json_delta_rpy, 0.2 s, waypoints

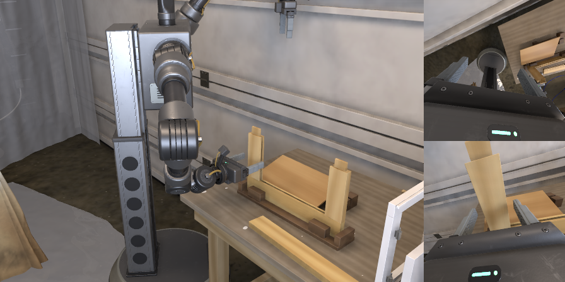R 316 -330 138, 82 58 0, 58 -82 0, 80. L 505 66 493, 0 0 -100, 0 -100 0, 110. Camera 120 -1552 731, 5 92 -39, 100 -6 -2

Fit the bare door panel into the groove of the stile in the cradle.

{"right": {"position": {"x": -20.3, "y": -14.5, "z": -0.1}, "rotation": {"roll": 0.1, "pitch": 0.0, "yaw": 0.0}}, "left": {"position": {"x": -0.2, "y": 0.0, "z": 0.1}, "rotation": {"roll": 0.0, "pitch": 0.0, "yaw": 0.1}}}
